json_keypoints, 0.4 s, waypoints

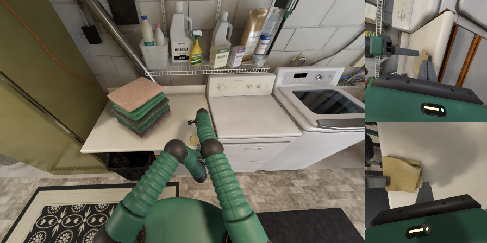R 697 -99 26, 16 1 -99, 91 39 15, 0. L 580 -98 19, 94 -1 -35, -35 -2 -94, 2. Base. Head 4 49. Camera 113 -24 836, 65 6 -76, 7 -100 -2
{"right": {"points": [678.4, -99.5, 145.0, 688.3, -102.6, 25.0, 706.4, -94.7, 27.9]}, "left": {"points": [467.4, -96.3, 60.9, 576.0, -98.1, 8.8, 583.7, -97.6, 29.4]}, "base": [0.0, 0.0, 0.000], "head": [0.070, 0.857]}

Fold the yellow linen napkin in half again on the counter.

{"right": {"points": [677.8, -91.9, 164.8, 685.6, -91.6, 44.6, 704.2, -84.8, 47.5]}, "left": {"points": [467.0, -95.0, 64.6, 573.2, -98.4, 5.8, 586.0, -97.6, 40.6]}, "base": [0.3, 0.0, 0.000], "head": [0.077, 0.855]}
